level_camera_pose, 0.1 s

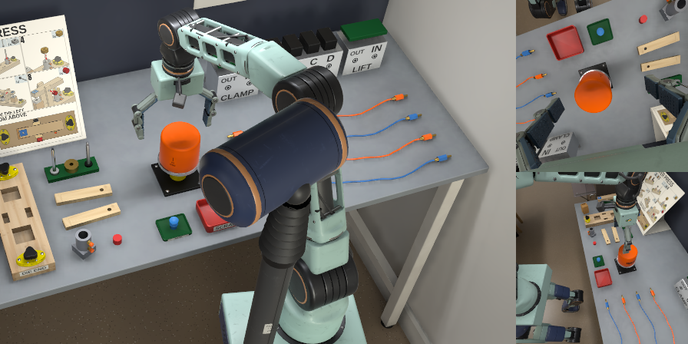R -19 1367 1270, 0 100 -1, -93 0 -36, 138. Base. Camera 2427, 9 76 65, 99 -12 0
R495842567500600499407500464138 B500500500

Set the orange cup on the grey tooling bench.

R498844576500600500408500461138
